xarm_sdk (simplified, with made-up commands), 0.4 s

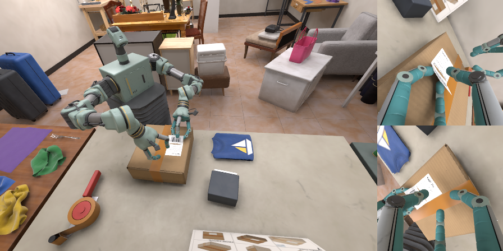R 615 -309 981, 16 32 -93, -58 -73 -35, 46, tips 0 -34 147, 26 15 147, -26 15 147. L 601 -175 930, 40 -79 -47, 21 -42 88, 29, tips 0 22 147, 19 -11 147, -19 -12 147. Base. Camera 1014 -554 1561, -47 53 -71, 79 61 -7
right.set_servo_cartesian([614.8, -309.0, 980.8, -159.3, 4.0, -37.1])
right.set_gripper_position(277)
right.move_thumb(0.0, -33.7, 146.8)
right.move_index(26.0, 14.9, 146.7)
right.move_middle(-25.6, 15.2, 146.7)
left.set_servo_cartesian([600.9, -174.6, 930.1, 118.2, -0.1, 26.9])
left.set_gripper_position(172)
left.move_thumb(0.0, 22.3, 146.7)
left.move_index(19.3, -10.9, 146.6)
left.move_middle(-19.4, -11.7, 146.8)
base.move(0.0, 0.0, 0.0)

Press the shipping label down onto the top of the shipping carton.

right.set_servo_cartesian([626.3, -262.4, 969.1, -156.6, 5.5, -42.2])
right.set_gripper_position(184)
right.move_thumb(0.0, -25.6, 146.8)
right.move_index(18.3, 10.3, 146.8)
right.move_middle(-18.7, 10.6, 146.7)
left.set_servo_cartesian([601.0, -174.7, 930.1, 118.2, -0.1, 26.9])
left.set_gripper_position(176)
left.move_thumb(0.0, 22.8, 146.6)
left.move_index(18.6, -10.5, 146.6)
left.move_middle(-20.1, -11.7, 147.2)
base.move(-0.1, 0.0, 0.0)
